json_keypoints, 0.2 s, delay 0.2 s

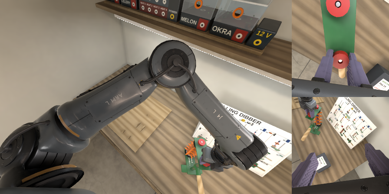R 542 -398 553, 30 66 -69, 94 -10 32, 94. L 484 4 228, 0 0 -100, 67 -75 0, 30. Base. Camera 200 64 841, 32 52 -79, 85 -53 0
{"right": {"points": [506.3, -477.1, 635.5, 488.7, -392.1, 535.0, 596.2, -403.4, 571.2]}, "left": {"points": [483.9, 4.5, 348.4, 500.6, -14.2, 228.4, 467.4, 23.0, 228.3]}, "base": [0.0, 0.0, 0.000]}

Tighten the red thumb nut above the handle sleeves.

{"right": {"points": [506.0, -477.2, 635.6, 488.4, -392.3, 535.0, 595.9, -403.5, 571.2]}, "left": {"points": [483.9, 4.4, 349.3, 481.0, -14.6, 229.3, 487.0, 23.1, 229.3]}, "base": [0.0, -0.1, 0.000]}
